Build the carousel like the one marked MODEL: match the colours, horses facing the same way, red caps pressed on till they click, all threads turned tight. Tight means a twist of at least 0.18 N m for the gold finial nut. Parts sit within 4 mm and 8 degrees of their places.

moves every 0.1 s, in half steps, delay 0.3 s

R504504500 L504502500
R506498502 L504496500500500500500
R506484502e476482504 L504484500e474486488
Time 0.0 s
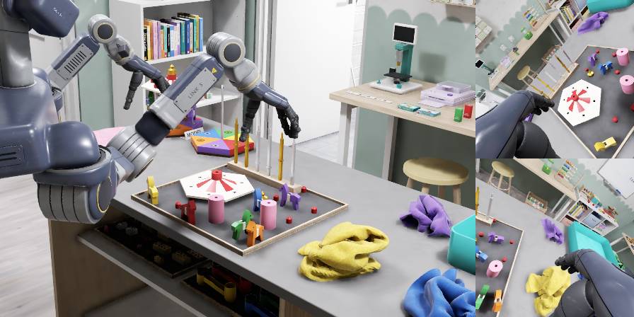C521 R516624627499600501591500541096t515488623i521606624m504606625r487607622l472604602e447627593 L438630705499600501409500458096t515512623i521394624m504394625r487393622l472396602e364631683

R504466500e476466504 L504466500e474470488
R504454500e476456504 L504454500e476460490
R504456500e478458504 L504456500e476460490
R506462500e476462504 L504462500e474464488
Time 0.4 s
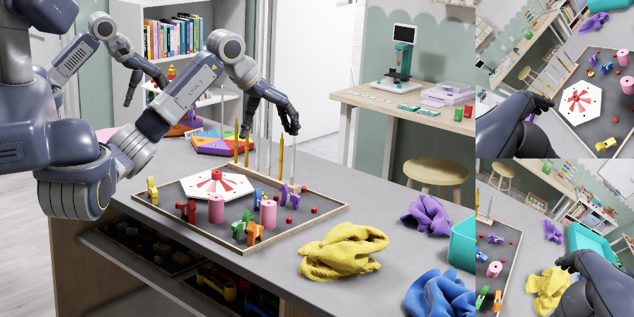C521 R516621627500600501591500541096t515488623i521606624m504606625r487607622l472604602e447625593 L438627705499600501409500458096t515512623i521394624m504394625r487393622l472396602e364629683

R506466502e474464504 L504466502e472468488
R506470502e474468504 L504470502e472472488
R504472502e474472504 L504472500e472474486
R504482500e470478502 L504480500e470480484
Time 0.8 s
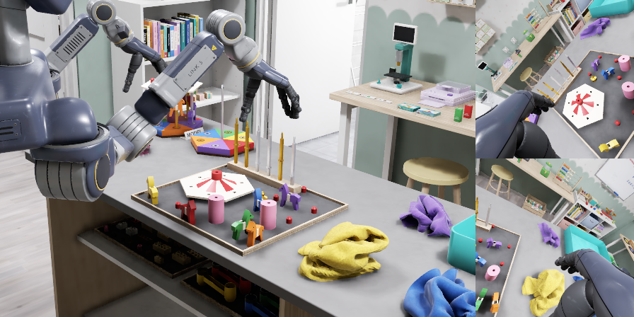C521 R516611627500600501591500541096t515488623i521606624m504606625r487607622l472604602e448615593 L438617705499600501409500458096t515512623i521394624m504394625r487393622l472396602e365619684

R506496500
hold
hold
hold
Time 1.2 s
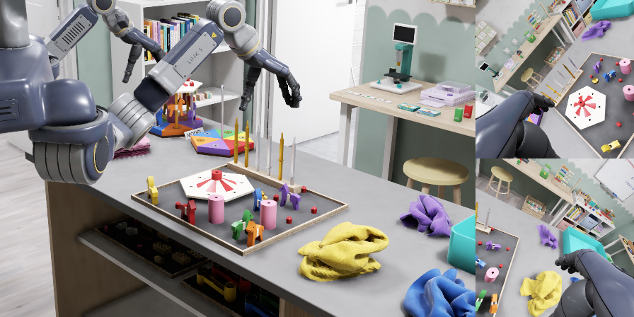C521 R516605627500600501591500541096t515488623i521606624m504606625r487607622l472604602e447608593 L438611705499600502409500458096t515512623i521394624m504394625r487393622l472396602e364612683

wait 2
Li501500500r500507501l500501501
Li502500500m501500500r500533498l502518507
Lm502500500r502562474l505549500
Li502500500r502556453l507563474
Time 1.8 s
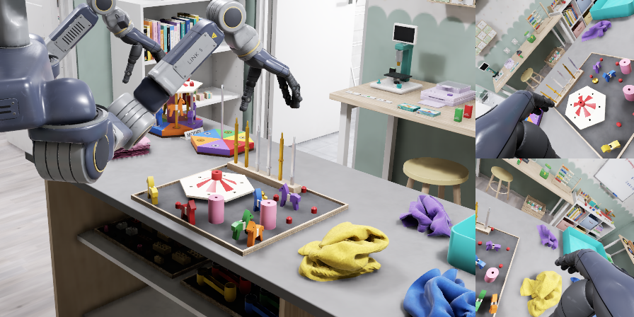C521 R516606627500600501591500541096t515488623i521606624m504606625r487607622l472604602e447608593 L438611705499600501409500458096t515512623i521394624m504394625r487393622l472396602e364613683

Lr503533451l505545454
Lr502508471l503517458
Ll500501479
Ll501500496
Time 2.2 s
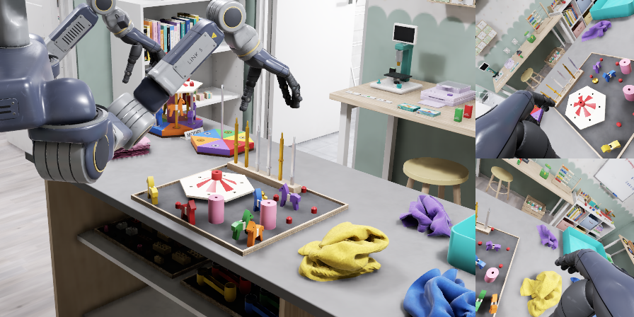C521 R516606627500600501591500541096t515488623i521606624m504606625r487607622l472604602e447608593 L438611705499600501409500458096t515512623i523394624m506394625r488453599l476444603e364613683

R504502490 L512506496498500500500t500493501i500510501m500508500r500499496l501500497
R504502466500502500500 L526516484494500498500t500488501i500515501m500512500
R505502444500504500500 L540530474490500496500t500488501i500514500m500512500
R503502428500506500500 L550548469488500494500t500487500i500511500m500512500
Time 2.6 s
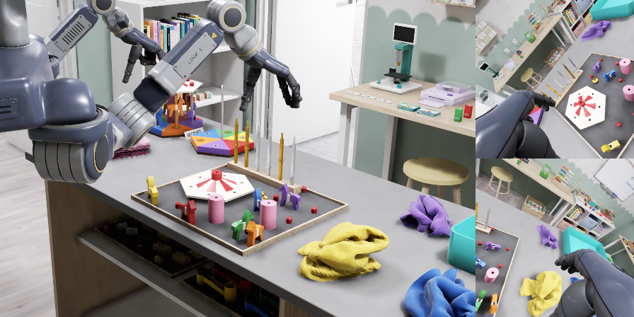C521 R516606627500600501591500541096t515488623i521606624m504606625r487607622l472604602e447608593 L438611705499600501409500458096t515512623i524395624m506394625r490461570l478461562e364612683

R503502420500506500500e464504504 L556562465486500494500t500487500i500510500m500512500
R503502418498506502500e448480509 L558570463486500494500t500489500i500506500m500511500
R501500416498506502500e448472509 L560572461486500492500t500494500i500504500m500505500
R501502416498506500500e450468507 L562572461486500492500t500496500i500502500m500502500
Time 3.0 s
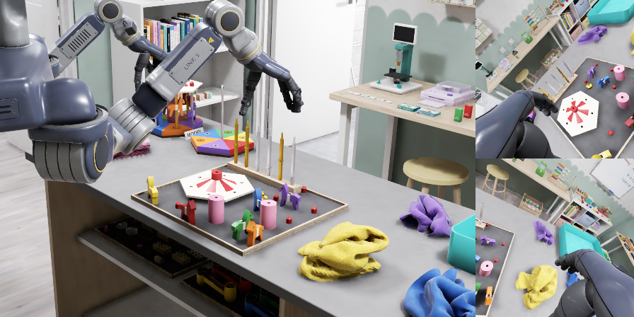C521 R516606615500600502592499539096t515488623i521606624m504606625r487607622l472604602e447612593 L446618700502600495409500458075t515499624i524411625m506407625r490460567l479461559e368618683

R503502416498506500500e464472506 L562574461486500494500t501481498i499511499m500509498r500500498l500499499
R503502416498506500500e464468506 L562574461484500494500t500495500i500503500m500503500r500500499l500499500
R503502416498506500500e474466504 L562572461484500492500t500503500i500498500m501500500l500500501
R503502416498506500500e488472502 L562574461486500492500r500500501
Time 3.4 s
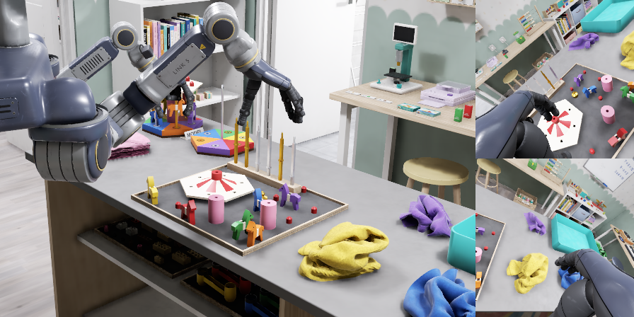C521 R515605596500600502594500535096t515488623i521606624m504606625r487607622l472604602e441607594 L458633690507599484409500459056t515488624i524418625m506417625r490460566l479461559e374629681

R503502414498506500500e488460502 L560574461486500492500
R503502416498506500500e490450500 L560574459486500494500i500499500m500499500
R503502416498506500500e506460498 L558574463488500494500
R503502414498506500500e518464496 L550576469488500494500
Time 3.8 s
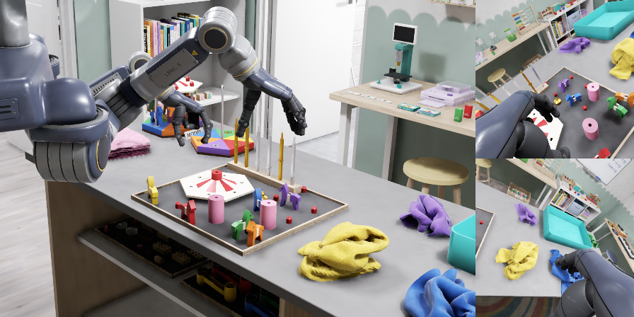C521 R515606577500600502595500530096t515488623i521606624m504606625r487607622l472604602e441601595 L472650681512596473409500459051t515485624i524420625m506419625r490460566l479461560e380641675

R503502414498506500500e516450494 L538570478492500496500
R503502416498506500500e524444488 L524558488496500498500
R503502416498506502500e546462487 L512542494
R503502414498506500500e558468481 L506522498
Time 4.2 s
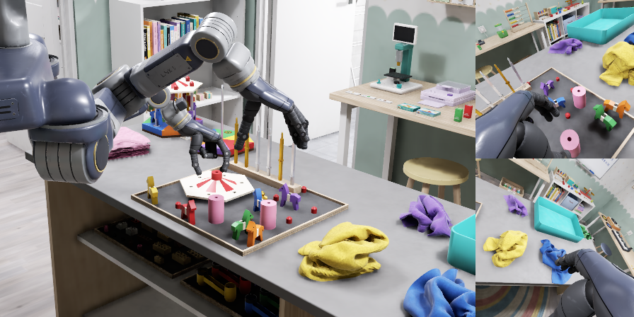C521 R514606558500600502597500526096t515488623i521606624m504606625r487607622l472604602e446593594 L484666672516592463409500459054t515488624i524419625m507419625r490460566l479461560e385650669

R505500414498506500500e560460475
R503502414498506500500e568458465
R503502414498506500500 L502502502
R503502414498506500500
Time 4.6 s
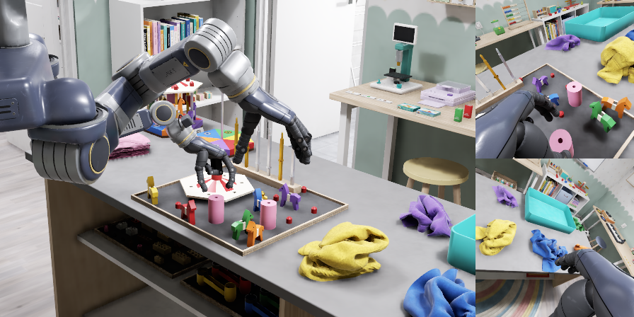C521 R514606539500600501598500521096t515488623i521606624m504606625r487607622l472604602e457586591 L487675670517591462409500459054t515488624i524419625m507419625r490460566l479461560e386653665

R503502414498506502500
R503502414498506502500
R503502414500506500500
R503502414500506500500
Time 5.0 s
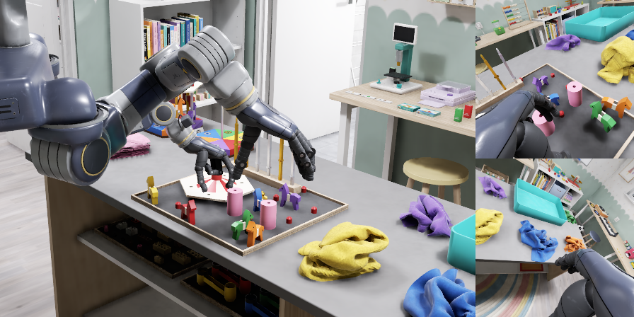C521 R513606520500600501599500517096t515488623i521606624m504606625r487607622l472604602e473579583 L487675670517591462409500459054t515488624i524419625m507419625r490460566l479461560e385653665

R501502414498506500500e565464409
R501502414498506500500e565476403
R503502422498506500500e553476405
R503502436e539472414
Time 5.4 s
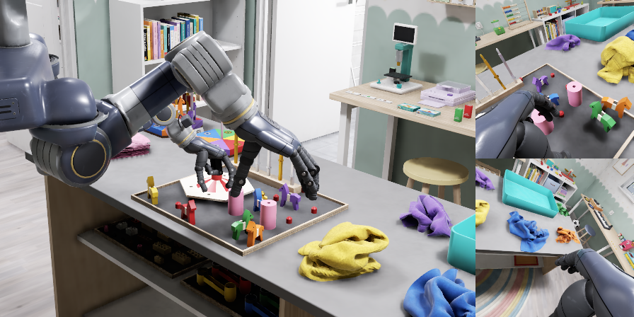C521 R513606501500600501599500512096t515488623i521606624m504606625r487607622l472604602e486571569 L487675670517591462409500459054t515488624i524419625m507419625r490460566l479461560e385653665

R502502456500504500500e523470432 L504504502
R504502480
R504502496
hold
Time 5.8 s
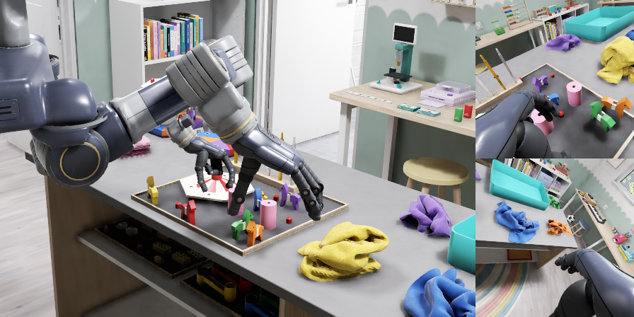C521 R512606484500600500600500509096t515488623i521606624m504606625r487607622l472604602e497570554 L487674670517591462409500459054t515488624i524419625m507419625r490460566l479461560e385653665

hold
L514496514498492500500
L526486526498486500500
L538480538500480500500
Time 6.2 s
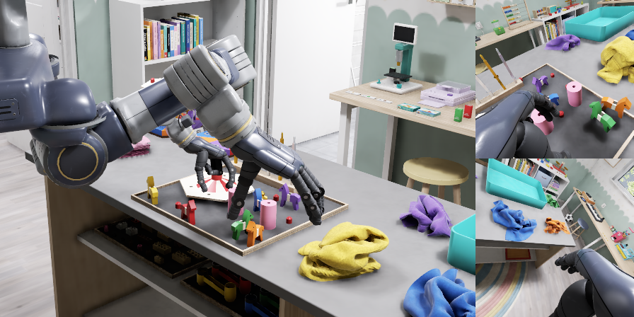C521 R512605482500600501600500508096t515488623i521606624m504606625r487607622l472604602e498570552 L487675670517591462409500459054t515488624i524419625m507419625r490460566l479461560e385653665

L543480546500476500500e506486516
L544494544500474500500e504490510
L540512540500476500500
L528528526500486500500
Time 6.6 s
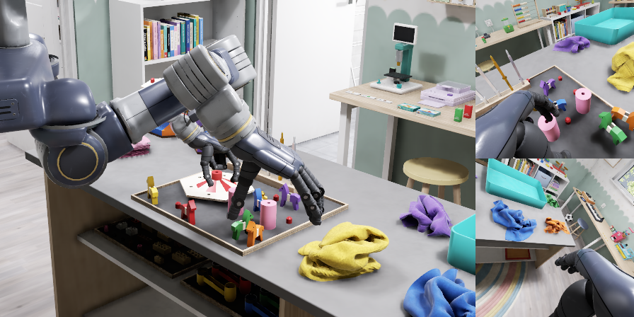C521 R512605482500600500600500507096t515488623i521606624m504606625r487607622l472604602e498570552 L491671675521590463413500450054t515488624i524419625m507419625r490460566l479461560e389651668

L514536512500494500500
L506526504
hold
hold
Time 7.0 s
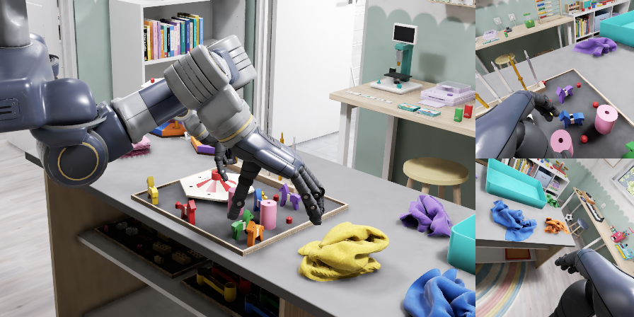C521 R512605482500600500600500507096t515488623i521606624m504606625r487607622l472604602e498570552 L499672683527590467422499437054t515488624i524419625m507419625r490460566l479461560e395649670

L504516502
L506530500502500500500
L506540500
L504542502500502500500t500495500i500504500m500504500
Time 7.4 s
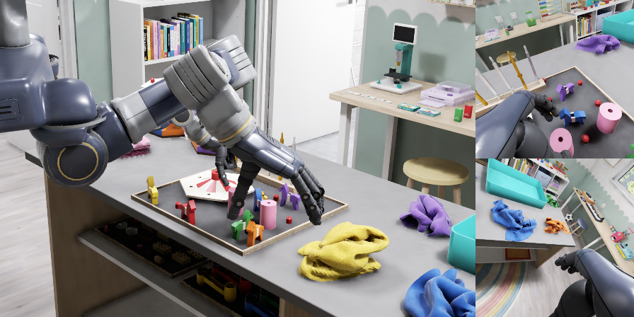C521 R512605482500600500600500507096t515488623i521606624m504606625r487607622l472604602e498570552 L499675683527590467423500436054t515488624i524419625m507419625r490460566l479461560e395650669

L504536502t500494500i500505500m500505500
L504528502i500505500
Lt500496500i500505500m500505500e470510490
L504508502t500496500i500505500m500505500
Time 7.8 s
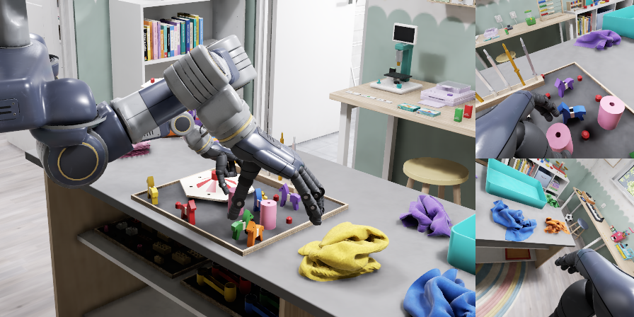C521 R512605482500600500600500507096t515488623i521606624m504606625r487607622l472604602e498570552 L499682683527591468423500436053t515487624i524419625m507419625r490460566l479461560e395652667

Li500505500
Lt500496500i500505500m500505500
Lt500496500i500505500m500504500
Lt500501500i500501500m500502500
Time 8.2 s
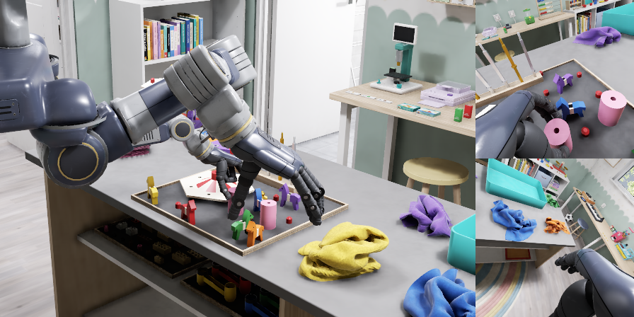C521 R512605482500600500600500507096t515488623i521606624m504606625r487607622l472604602e498570552 L499685683527591467423500437040t515481624i524426625m506426625r490460566l479461560e394653666

L504506504t500494499i500502499m500502499r500500499l500500499
L506508504t501487497i499505498m500504498r500500497l500500497
L508508504t501481496i499507499m500506498
Lt501483496i499507499m499507498r500500497l501500497
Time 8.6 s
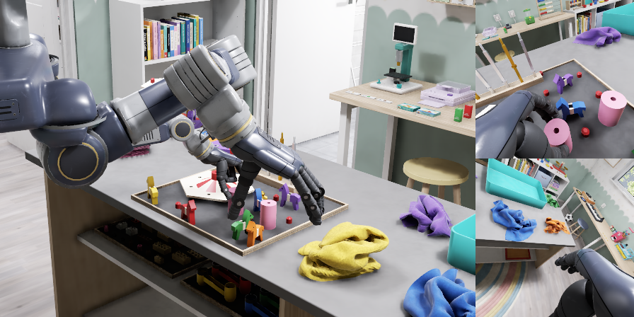C521 R512605482500600500600500507096t515488623i521606624m504606625r487607622l472604602e498570552 L499685683527591467423500437036t515480625i524430626m506429625r490460566l479461560e394653666

Lt501483496i499508498m499508498r500500497l501499497
hold
L502502502i499508498r500500497l500500498
L502482502r500500497l500500498
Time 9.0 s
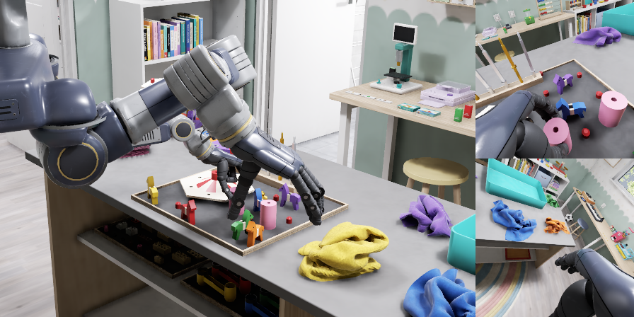C521 R512605482500600500600500507096t515488623i521606624m504606625r487607622l472604602e498570552 L500685683527591468423501437033t516477624i524430625m506429625r490460563l479461557e395652666

L502454504
L498428510500498500500r500499497l500499498
L490416518500496500500e472476522
L474418538500494500500e462474524
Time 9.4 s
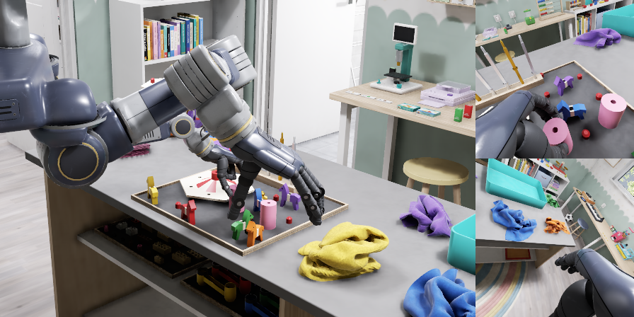C521 R512605482500600500600500507096t515488623i521606624m504606625r487607622l472604602e498570552 L500682684527591468423500437032t515477624i524430625m506429625r491460559l479460554e395652667

L459428554500490502500t500484497r499499499l500499499e454478519
L453434565500486502500e450478517
L449438567500486500500e448476515
L449438569500488500500t501484496r500499499
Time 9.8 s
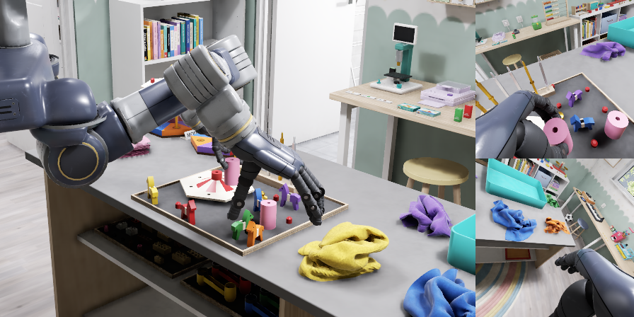C521 R512606482500600500600500507096t515488623i521606624m504606625r487607622l472604602e498570552 L495663689529591469426501433032t515477624i524430625m506429625r491459557l479459552e393646672

L449438567502488502500
L451444565502488502500
L455452560500488500500
L463468550500490500500e456482504
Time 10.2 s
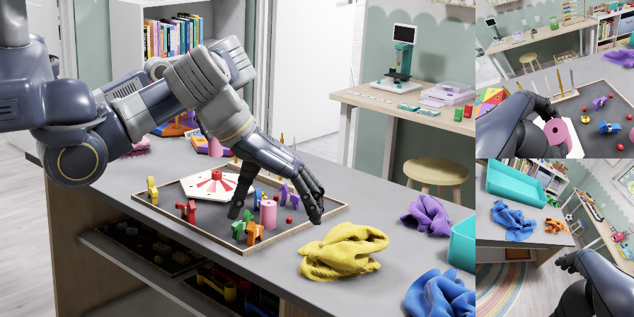C521 R512605482500600500600500507096t515488623i521606624m504606625r487607622l472604602e498570552 L483648704531591473433501426032t515477624i524431625m506429625r490458556l478458551e388640677

L476484538500492502500e458488500
L490496522
L500500508
hold
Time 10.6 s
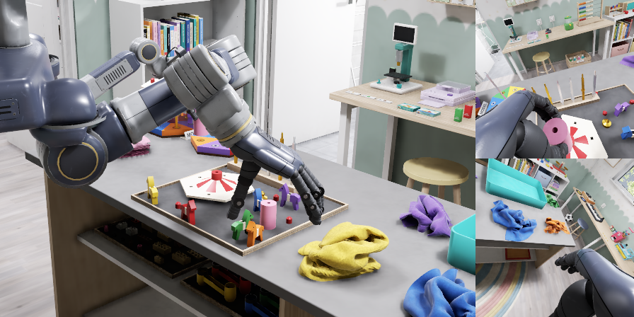C521 R512605482500600500600500507096t515488623i521606624m504606625r487607622l472604602e498570552 L473639716533591476439501420032t515477624i524430625m506429625r490458556l478458551e383634680

hold
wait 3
L506502502
hold
hold
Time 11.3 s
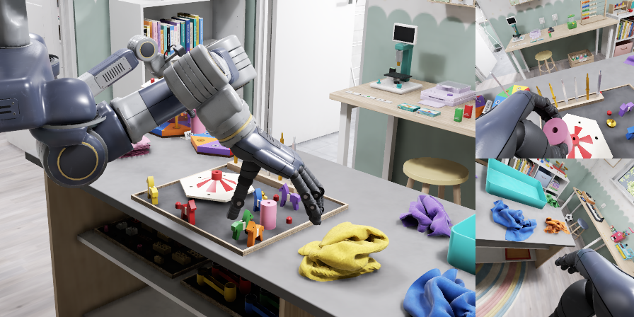C521 R512605482500600500600500507096t515488623i521606624m504606625r487607622l472604602e498570552 L471638718533592477440501420032t515477624i524430625m506429625r490458556l478458551e383632681

hold
Re510492468
Re522512462
Re528524456
Re527522454
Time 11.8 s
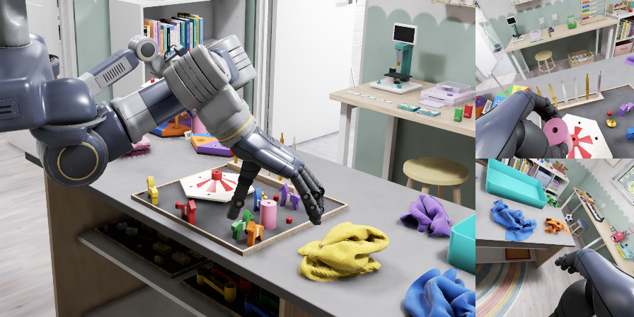C521 R512605482500600500600500507096t515488623i521606624m504606625r487607622l472604602e498570552 L472638718533592477440501420032t515477624i524430625m506429625r490458556l478458551e383632681

L504502500
hold
hold
hold
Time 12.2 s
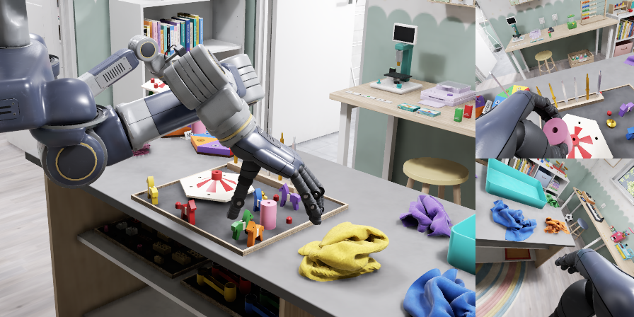C521 R512605482500600500600500507096t515488623i521606624m504606625r487607622l472604602e503578549 L472638718533592477440501420032t515477624i524430625m506429625r490458556l478458551e383632681

hold
hold
B500502499
B499508496
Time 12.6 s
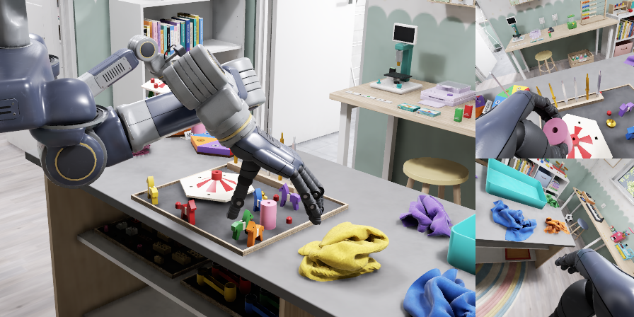C521 R512605482500600500600500507096t515488623i521606624m504606625r487607622l472604602e503579549 L472638718533592477440501420032t515477624i524430625m506429625r490458556l478458551e383632681

B499516491
B498524487
B497530484
B497536481
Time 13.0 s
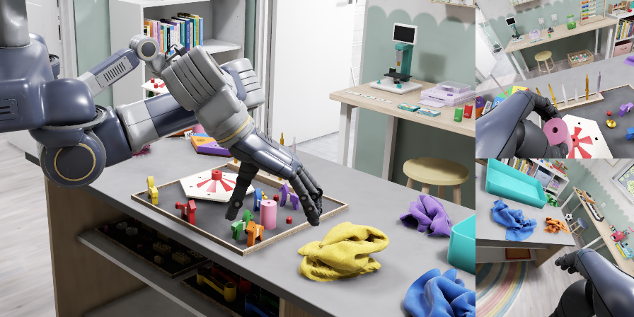C521 R511606482500600501600500507096t515488623i521606624m504606625r487607622l472604602e502579549 L472638718532592477440501420032t515477624i524430625m506429625r490458556l478458551e383632682

B497542478
B497548475
B497553473
B496556470
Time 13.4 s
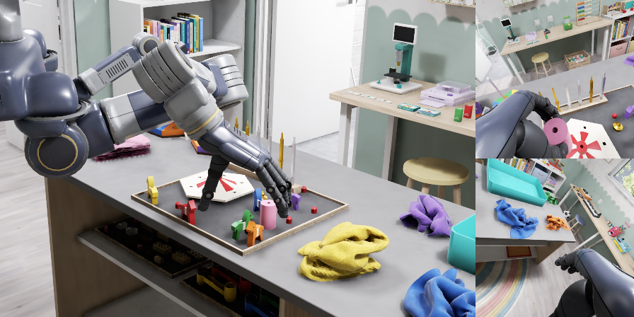C521 R499605489500600501600500501096t515488623i521606624m504606625r487607622l472604602e495579556 L474638727531592475435501424032t515477624i524430625m506429625r490458556l478458551e382632694

B496559469
B496562467
B496564467
B496564466
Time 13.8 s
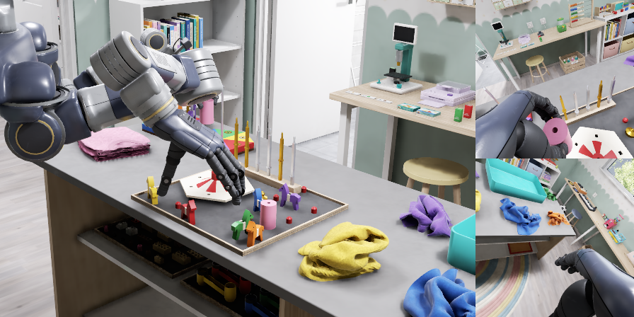C521 R481605502500600500600500492096t515488623i521606624m504606625r487607622l472604602e484579568 L477638741529592472429501430032t515477624i524430625m506429625r490458556l478458551e383632716

B496564466
B496563467
B496561468
B497558469
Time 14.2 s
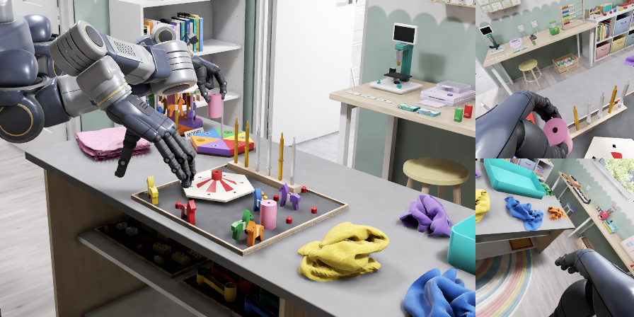C521 R462605519501600500598500482096t515488623i521606624m504606625r487607622l472604602e471579584 L483638757526592469422501438032t515477624i524430625m506429625r490458556l478458551e387632741

B497554471
Lm501509497r500499500 B497550473
B496545476
B497540479
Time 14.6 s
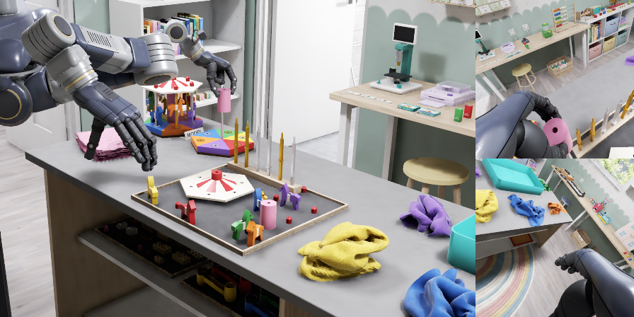C521 R445605537501600500596499472096t515488623i521606624m504606625r487607622l472604602e461579601 L490638772522592467416501446032t515477624i524430625m506429625r490458556l478458551e393632766

B497534482
B498527485
B498520489
B499513493
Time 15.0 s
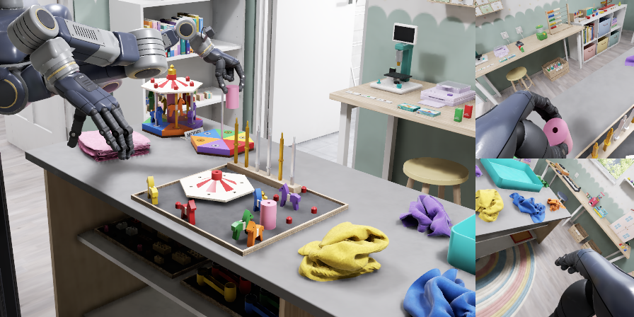C521 R435605551501600500594499465096t515488623i521606624m504606625r487607622l472604602e455579614 L496638782520592465412501452032t515477624i524431625m507429625r490457556l478458551e399632784

hold
hold
hold
hold
